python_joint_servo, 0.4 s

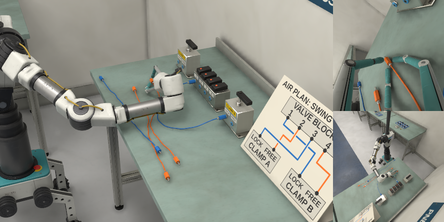R joints 60 54 -39 61 -55 93 -88, 644 -270 896, 4 89 -45, -2 -45 -89, 26, tips 0 -20 199, 17 8 199, -17 8 199. Torso joints 217. Base. Camera 64 -1983 1947, 29 78 -56, 93 -36 -1
arm.servo_j([1.055, 0.935, -0.673, 1.059, -0.959, 1.618, -1.532])
arm.gripper.move(0.026)
arm.move_thumb(0.000, -0.020, 0.199)
arm.move_index(0.017, 0.008, 0.199)
arm.move_middle(-0.017, 0.008, 0.199)
torso.move(0.217)
base.move(0.000, 0.000, 0.000)

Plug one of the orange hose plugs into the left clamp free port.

arm.servo_j([1.045, 0.928, -0.674, 1.059, -0.963, 1.607, -1.539])
arm.gripper.move(0.023)
arm.move_thumb(0.000, -0.015, 0.199)
arm.move_index(0.013, 0.007, 0.199)
arm.move_middle(-0.014, 0.008, 0.200)
